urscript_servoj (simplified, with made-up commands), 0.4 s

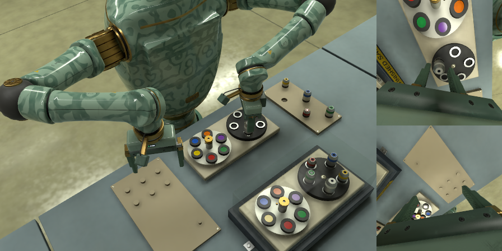R joints 130 62 -114 116 -109 107 -133, 431 -299 1042, 0 0 -100, -49 -87 0, 108. L joints 111 19 -109 112 120 -86 -6, 404 43 936, 1 1 -100, -85 53 0, 42. Torso joints 296. Camera 936 -494 1764, -58 34 -74, 58 81 -8
right: servoj([2.2751, 1.0809, -1.9818, 2.0279, -1.9038, 1.8609, -2.3255])
right: rq_move(5)
left: servoj([1.9383, 0.3316, -1.8958, 1.9565, 2.0983, -1.5072, -0.1065])
left: rq_move(157)
set_torso([0.296])

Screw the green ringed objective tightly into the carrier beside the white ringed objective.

right: servoj([2.2747, 1.0790, -1.9815, 2.0272, -1.9035, 1.8607, -2.3244])
left: servoj([2.0101, 0.4536, -1.8707, 1.9810, 2.1996, -1.5739, -0.1910])
